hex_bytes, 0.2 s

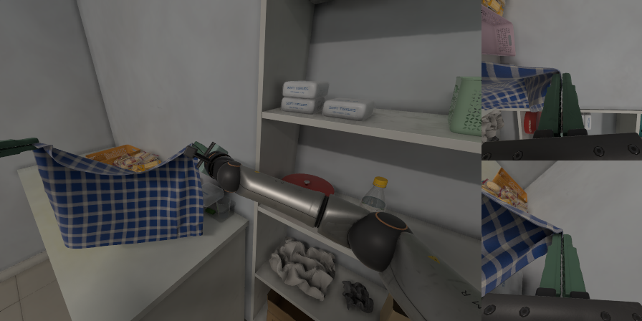R -137 212 586, -52 0 85, 56 -76 34, 2. L -479 151 432, 39 10 92, 1 -99 10, 2. Head -5 24. Camera 1337, 0 41 91, 100 0 0

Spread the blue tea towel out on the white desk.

8227D590681E839749F0399769A79D7FC84180DF04800800
